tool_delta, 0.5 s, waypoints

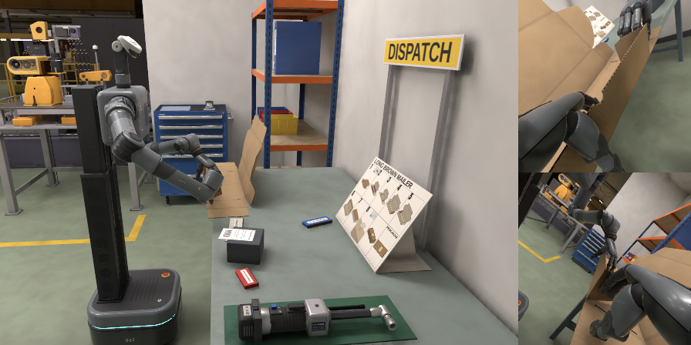R -210 631 1561, -3 92 39, -9 -39 91, 50, tips 17 12 124, 26 78 125, 6 80 124, -16 81 120. L -270 653 1837, 0 100 -2, -91 1 42, 96, tips 17 13 122, 29 -106 123, 6 -104 125, -18 -107 121. Base. Camera 1522, 0 31 95, 100 -1 0

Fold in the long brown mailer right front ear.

R500537517500500503502t500500500i500504500m500501500r500500500 L497500515493501499500t500500500i500500500m500484498r500500500
